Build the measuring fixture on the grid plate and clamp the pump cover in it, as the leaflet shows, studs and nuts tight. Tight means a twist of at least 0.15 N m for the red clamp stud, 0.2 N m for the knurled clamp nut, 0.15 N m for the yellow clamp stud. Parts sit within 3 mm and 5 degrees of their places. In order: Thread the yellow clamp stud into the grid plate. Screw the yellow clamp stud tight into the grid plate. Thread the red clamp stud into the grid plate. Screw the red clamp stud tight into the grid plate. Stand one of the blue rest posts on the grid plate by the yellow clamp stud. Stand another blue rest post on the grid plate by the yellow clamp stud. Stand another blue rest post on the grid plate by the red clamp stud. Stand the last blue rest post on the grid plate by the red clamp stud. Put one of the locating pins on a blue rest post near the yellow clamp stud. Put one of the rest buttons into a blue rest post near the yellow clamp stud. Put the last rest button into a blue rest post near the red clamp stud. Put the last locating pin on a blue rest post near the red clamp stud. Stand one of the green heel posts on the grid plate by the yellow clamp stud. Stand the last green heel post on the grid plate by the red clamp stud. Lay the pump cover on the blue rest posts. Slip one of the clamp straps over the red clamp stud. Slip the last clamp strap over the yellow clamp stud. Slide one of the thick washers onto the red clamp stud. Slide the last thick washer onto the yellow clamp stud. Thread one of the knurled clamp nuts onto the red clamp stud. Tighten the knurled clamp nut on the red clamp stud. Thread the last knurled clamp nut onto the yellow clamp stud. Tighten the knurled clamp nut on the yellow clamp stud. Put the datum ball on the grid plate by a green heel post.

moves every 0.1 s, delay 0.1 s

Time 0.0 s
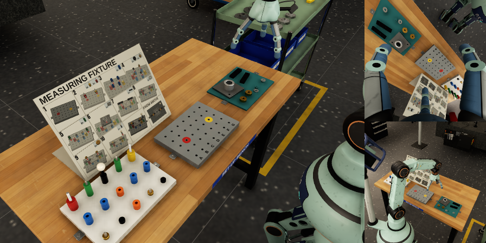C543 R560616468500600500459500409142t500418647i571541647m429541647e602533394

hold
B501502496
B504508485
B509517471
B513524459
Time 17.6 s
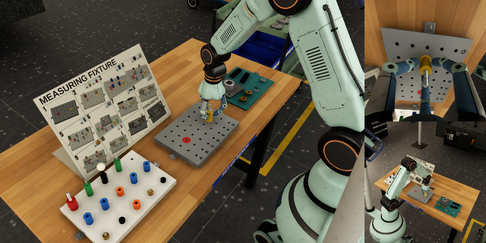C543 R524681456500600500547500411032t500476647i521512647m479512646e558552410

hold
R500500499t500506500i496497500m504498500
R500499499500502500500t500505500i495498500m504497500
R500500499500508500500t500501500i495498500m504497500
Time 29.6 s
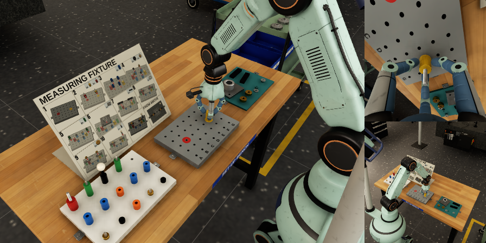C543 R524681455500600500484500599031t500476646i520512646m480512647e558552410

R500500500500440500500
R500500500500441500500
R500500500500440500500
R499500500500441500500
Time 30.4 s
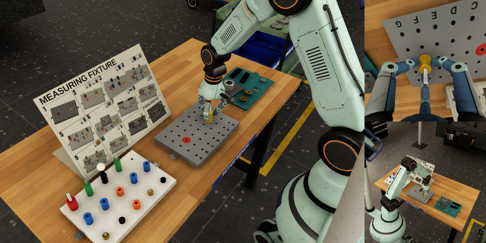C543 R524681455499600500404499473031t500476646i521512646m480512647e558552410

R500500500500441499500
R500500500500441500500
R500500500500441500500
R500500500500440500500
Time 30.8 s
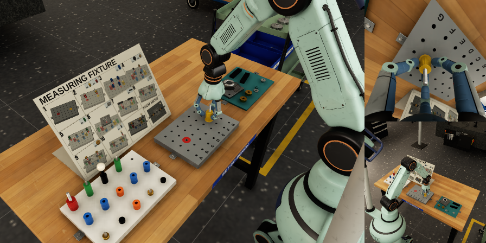C543 R524681455500600500461500408031t500476646i521512646m480512647e558552410

R500500500500440500500
R500500500500444500500
R500500500500465500500
R500500500500487500500
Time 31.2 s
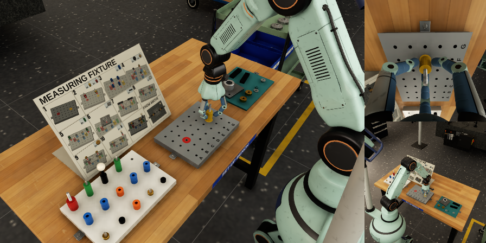C543 R524681455500600500544500410031t500476646i521512646m480512647e558552410

hold
hold
R501500500t500505500i496498500m504497500
R501500499
R501500499500501500500t500505500m505497500
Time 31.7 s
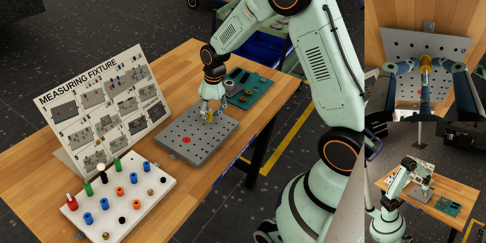C543 R524681455500600500546500411029t500477647i520511646m480511647e558552410

R501500500500502500500t500499500i496498500m505498500
R501500500500508500500t500500499m501500500
R500500500500517500500i496498500
R500501500500535500500t500504499i497499499m505497498
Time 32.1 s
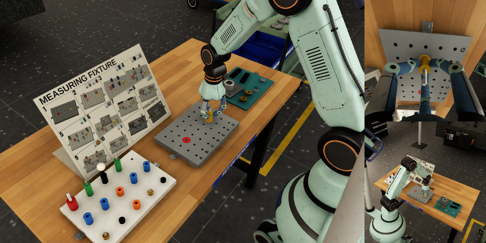C543 R524681455500600500541500409023t500479647i516509647m484509647e558552410

R500501500500551500500t500509497i491495495m512492494
R500500500500557500500t500512495i486493492m517488490
R500500500500559500500t500513494i485492491m518487489
R500500500500559500500t500514494i483491490m519486488
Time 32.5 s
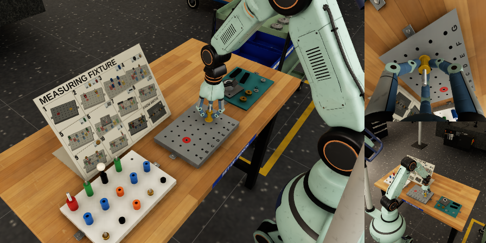C543 R524681455500600500465500406019t500481646i514508646m485510647e558552410

R501500500500561500500t500514494m520486488
R501500500500560500500i483491490
R501500500500559500500m519485488
R501500500500559500500
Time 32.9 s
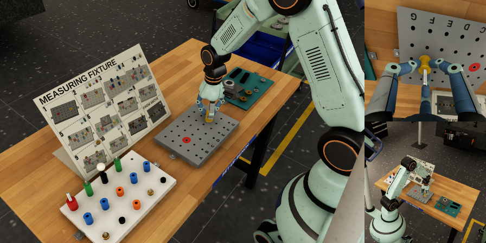C543 R524681455500600500408500460019t500482646i514508646m485510647e558552410

R501500500500559500500
R501500500499560500500
R501500500499560500500
R502500500500559500500
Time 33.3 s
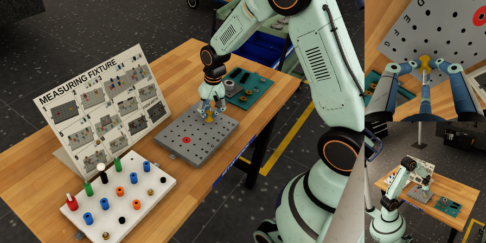C543 R524681455500600500411500546019t500482646i514508646m485510647e558552410

R502500500500560500500i482491490m518484488
R502500499500560500500
R502500499500560500500
R502500499500560500500
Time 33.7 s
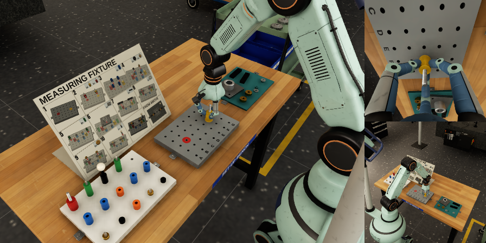C543 R524681455500600501490499600019t500482646i515508646m485510647e558552410

R502500499500561500500i481492489m518483487
R501500499500561500500
R501500498500559501500
R501500498500560501500
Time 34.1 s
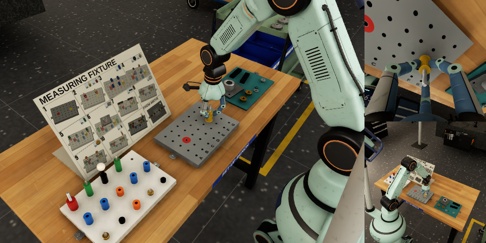C543 R524681455500600500564499577019t500482646i514508646m485510647e558552410

R501500498500560500500
R501500498499560500500
R500500499500559500500
R500500499500560500500
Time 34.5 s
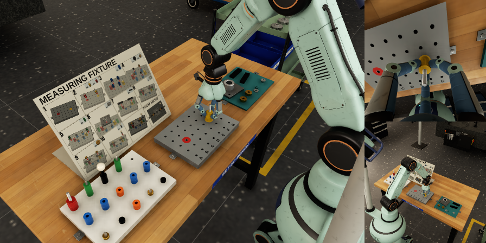C543 R524681455500600500600500498019t500482646i514508646m485509647e558552410

R500500499500555500500
R500500499500535500500
R499500499500513500500
hold
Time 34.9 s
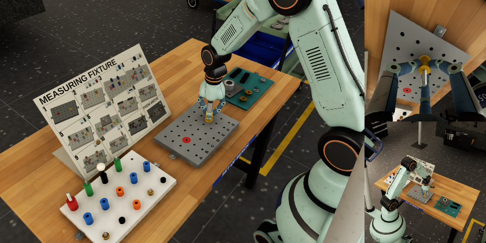C543 R524682455500600500573500431019t500482646i514508646m485509647e558552410

hold
R499500499500492500500t500510495i486495492m514488491
R499500499500482500500t500504499i495498498m505496498
R499500500500466500500t500499500i501500500m499501500
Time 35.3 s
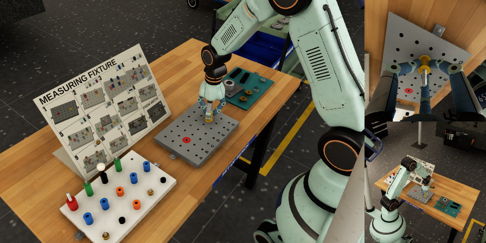C543 R524682455500600500576500435019t500481646i514509646m484509647e558552410

R499500499500451499500t500497500i503501500m498502500
R500500499500444499500t500496500i504501500m497503500
R500500500500442500500m497502500
R500500500500442500500t500499500
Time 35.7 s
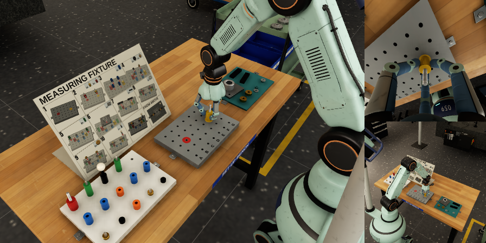C543 R524681455500600500600500502026t500477647i517511646m482511647e558552410

R500500500500442500500
R500500500499443500500i501501500m498501500
R500500500499442500500
R500500500500443500500
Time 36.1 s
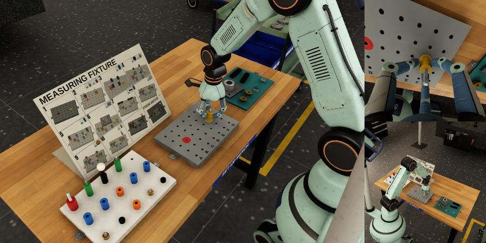C543 R524681455500600500563500577029t500477647i519511646m480512647e558552410

R500499500500443500500i501500500
R500499500500442500500t500499500i501500500
R500500500500443500500
R500501500500443500500
